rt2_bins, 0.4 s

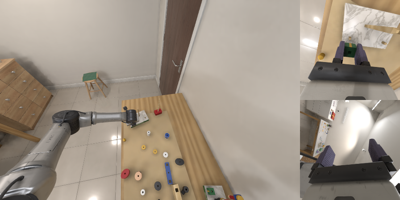R -157 -241 988, -85 49 -20, -41 -35 84, 94. L 503 319 93, 18 21 -96, 76 -65 0, 30. Base. Head 25 51. Camera 229 32 833, 57 27 -78, 43 -90 0

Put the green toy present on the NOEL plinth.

0 128 128 128 128 128 128 0 129 129 128 128 128 130 189 128 128 128 128 128
